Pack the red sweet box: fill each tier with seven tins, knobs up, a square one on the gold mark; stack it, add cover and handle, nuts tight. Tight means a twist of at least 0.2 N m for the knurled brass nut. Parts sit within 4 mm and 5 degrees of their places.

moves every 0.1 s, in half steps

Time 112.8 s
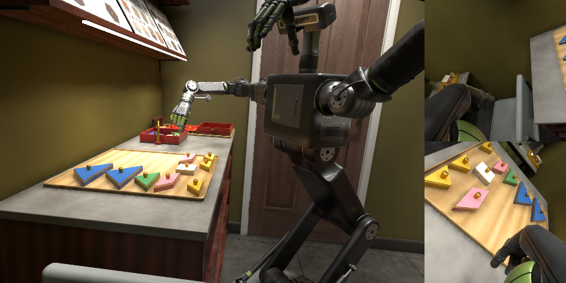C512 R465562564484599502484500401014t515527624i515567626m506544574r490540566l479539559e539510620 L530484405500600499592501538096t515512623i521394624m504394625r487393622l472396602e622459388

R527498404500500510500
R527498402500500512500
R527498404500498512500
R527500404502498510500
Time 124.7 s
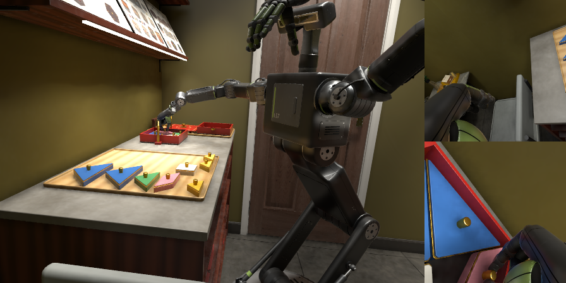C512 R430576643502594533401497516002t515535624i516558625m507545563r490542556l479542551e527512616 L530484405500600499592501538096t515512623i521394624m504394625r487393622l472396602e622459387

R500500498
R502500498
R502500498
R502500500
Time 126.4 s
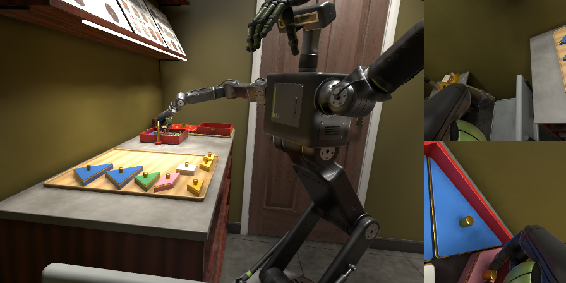C512 R430577643502594533401497516006t515532624i516560626m507545563r490542556l479542551e526512616 L530484405500600499592501538096t515512623i521394624m504394625r487393622l472396602e622459387

R500486498499500496500t500494500i499506499m500499503r500499502l500499501
R502472498499500494500t500492501i499506500r500499504l500499503
R504458489t500495500m500499507r500497505l501497504
R509448480t500499500m500500505r500499506l501499505
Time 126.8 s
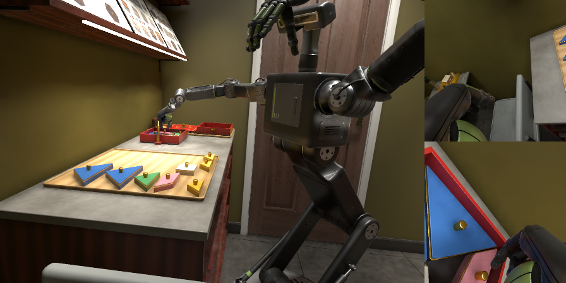C512 R431571642505594532401499516014t515526624i515566625m507544568r490540560l479539554e527512616 L530484405500600499592501538096t515512623i521394624m504394625r487393622l472396602e622459387

R517446460500504500500m500500504l500500504
R527450438500506500500m499500502r500501503l500500503e529500513
R535468422500508500500m499500502r500500502
R539486414500510498500m500500502r500500502l500500502
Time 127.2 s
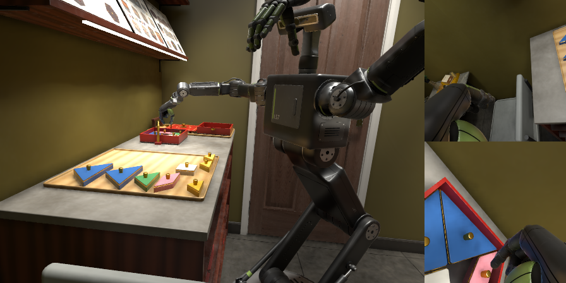C512 R437563628506594532402499520014t515527624i515567626m506544571r490540565l479539558e533511618 L530484405500600499592501538096t515512623i521394624m504394625r487393622l472396602e622459388

R538494408500510498500m500500502l500500502
R538498406500510498500m500500502
R541500405500510498500m500500502
R544500407500510498500
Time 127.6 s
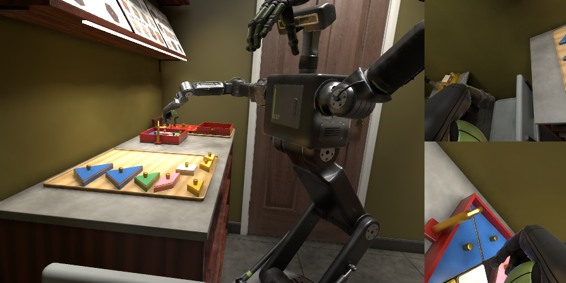C512 R445562609509594532404499527014t515527624i515567626m506544574r490540566l479539560e535510619 L530484405500600499592501538096t515512623i521394624m504394625r487393622l472396602e622459388

R542498407500510500500
R540500405500508500500
R540502405500508498500
R540500407500510498500
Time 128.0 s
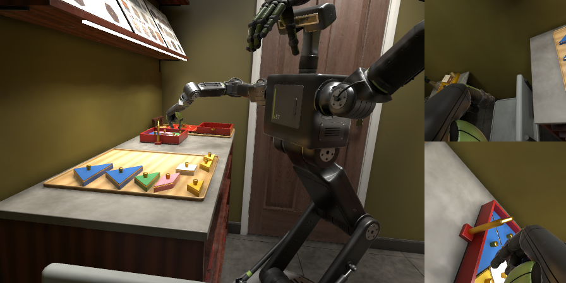C512 R454562589510594532406499534014t515527624i515567626m506544574r490540566l479539560e531511618 L530484405500600499592501538096t515512623i521394624m504394625r487393622l472396602e622459388

R540500405500510498500
R541500405500510498500
R540500407500510498500e435512467
R538500408500510498500e428510460
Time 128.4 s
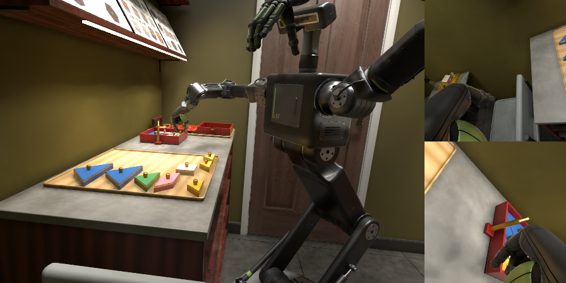C512 R463562570512594531409499541014t515527624i515567626m506544574r490540566l479539560e520514613 L530484405500600499592501538096t515512623i521394624m504394625r487393622l472396602e622459388

R538500406500508498500e424510451
R540502409500508498500e423508445
R535500424500508498500e433484447 Le498506502
R528496442502506498500e446462451 Le498500500
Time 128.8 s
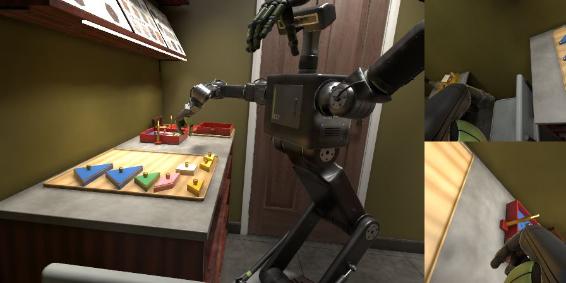C512 R470563552515594530411499546014t515527624i515567626m506544574r490540566l479539560e504514602 L530484405500600499592500538096t515512623i521394624m504394625r487393622l472396602e622459388

R523494449500506498500e455452453
R526500442500506498500e451452442
R533500427500508498500e442452419
R539498412500508500500e437452400
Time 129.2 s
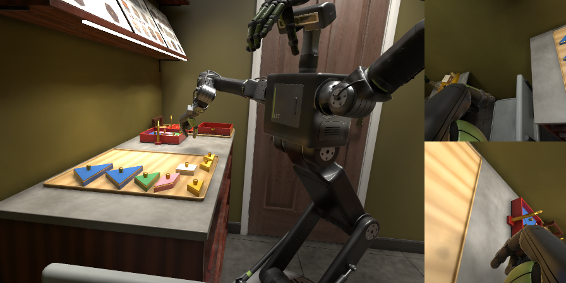C512 R476563538517594529414499550014t515527624i515567626m506544574r490540566l479539560e493503589 L530484405500600499592501538096t515512623i521394624m504394625r487393622l472396602e622459388

R540498407500508500500e444450386
R540496407500510498500e458440380
R540496409500510498500e473434373
R541496411500510498500e487432372
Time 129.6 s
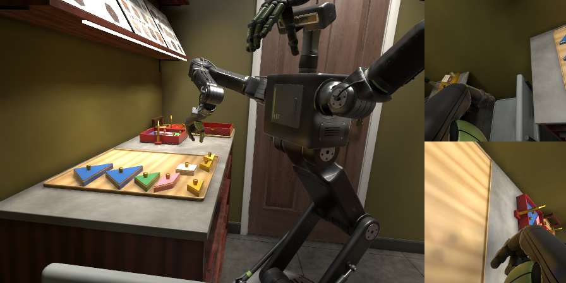C512 R485562518519594529417499556014t515527624i515567626m506544574r490540566l479539560e483491563 L530484405500600499592500538096t515512623i521394624m504394625r487393622l472396602e622459388

R541498411500510498500e500434370
R537502416500508500500e514444377
R531510427498508500500e514472398
R525520447498506498500e505502428
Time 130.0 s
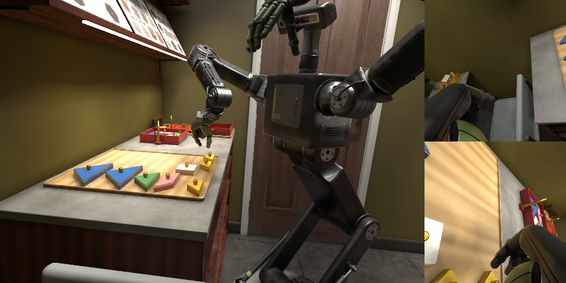C512 R492563502520594528421499561014t515527624i515567626m506544574r490540566l479539560e485480537 L530485405500600499592500538096t515512623i521394624m504394625r487393622l472396602e622459388

R516528467
R509530484498502500500
R505520493
R504510497
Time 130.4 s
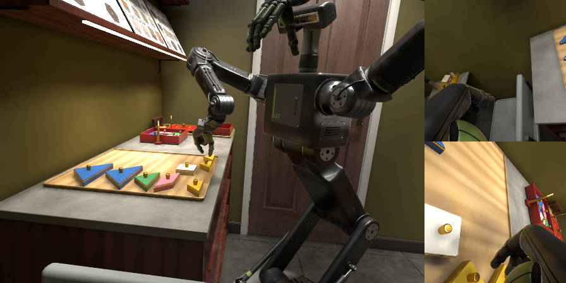C512 R494569496521594527422499563014t515527624i515567626m506544574r490540566l479539560e484484529 L530484405500600499592500538096t515512623i521394624m504394625r487393622l472396602e622459388

hold
hold
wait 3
R501498504
R501498506
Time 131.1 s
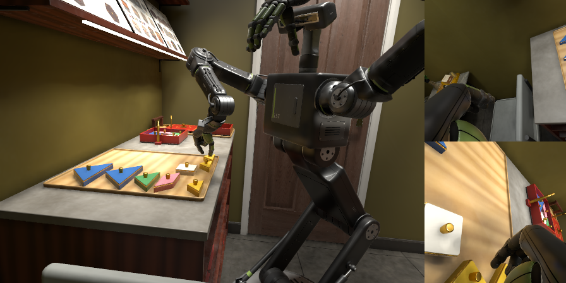C512 R494570496521594527422500562014t515527624i515567626m506544574r490540566l479539560e484484529 L530484405500600499592500538096t515512623i521394624m504394625r487393622l472396602e622459388

R501500508
hold
hold
hold
R500504502
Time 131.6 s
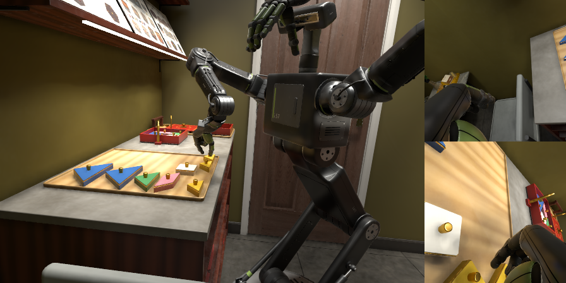C512 R494570497521594527422500562014t515527624i515567626m506544574r490540566l479539560e484484529 L530484405500600499592500538096t515512623i521394624m504394625r487393622l472396602e622459388

R500512500
R502520500502500500500
R502522500
R502522500
